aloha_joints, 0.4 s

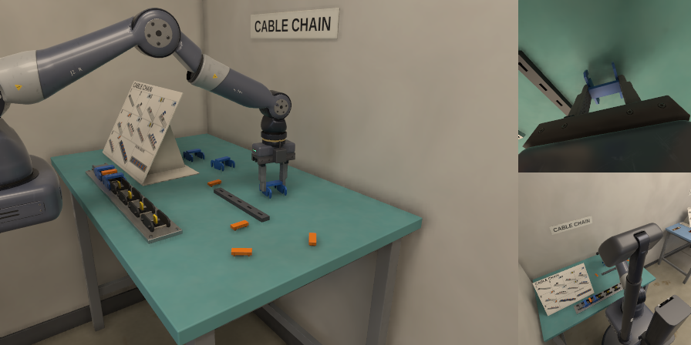R joints 13 77 39 0 65 -92, 683 -141 33, 0 0 -100, 98 -19 0, 51. Torso joints 538. Base. Camera 64 -901 414, 57 75 -33, 80 -60 1
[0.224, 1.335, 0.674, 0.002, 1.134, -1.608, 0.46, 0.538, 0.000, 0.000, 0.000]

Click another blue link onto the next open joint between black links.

[0.216, 1.218, 0.767, 0.002, 1.158, -1.609, 0.37, 0.538, 0.000, 0.000, 0.000]
